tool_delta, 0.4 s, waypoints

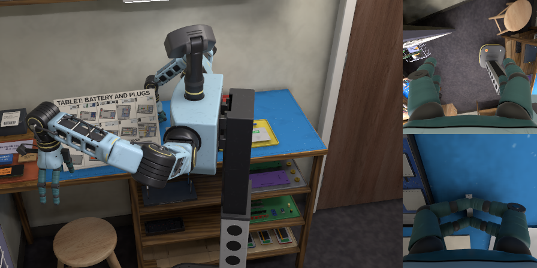R -216 1378 1978, 0 100 0, 98 0 19, 0, tips 19 -5 107, 19 6 108, -19 5 108, -19 -6 108. L -394 939 1056, 0 100 0, 10 0 99, 112, tips 19 66 131, 19 -66 131, -19 -66 131, -19 66 131. Base. Camera 2227, 0 59 81, 100 -1 0

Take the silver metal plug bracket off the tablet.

R501499504t500505497i500491492m500492492r500509493 L500500500 B500500500
